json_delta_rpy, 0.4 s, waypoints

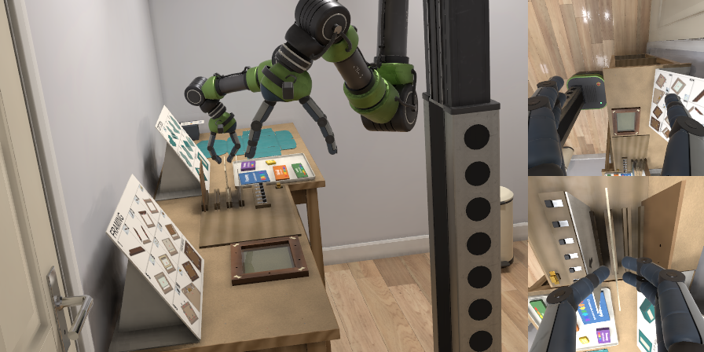R 509 -472 956, 8 0 -100, 100 1 8, 16, tips 0 -17 146, 12 16 146, -12 16 147. L 358 496 1207, 2 2 -100, 99 -14 2, 126, tips 0 75 145, 12 -74 147, -12 -74 147. Base. Camera 447 1669 1502, -3 -96 -28, -99 6 -11

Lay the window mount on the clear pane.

{"right": {"position": {"x": 1.0, "y": 1.7, "z": -17.5}, "rotation": {"roll": -0.4, "pitch": 4.5, "yaw": 0.0}, "thumb": {"thumb_x": 0.0, "thumb_y": 0.4, "thumb_z": -0.3}, "index": {"index_x": 0.0, "index_y": 0.3, "index_z": 0.1}, "middle": {"middle_x": 0.0, "middle_y": -0.2, "middle_z": 0.0}}, "left": {"position": {"x": 0.2, "y": -0.1, "z": 0.0}, "rotation": {"roll": 0.1, "pitch": 0.0, "yaw": 0.0}}, "base": {"forward": 0.0, "left": 0.1, "turn_left": 0.0}}
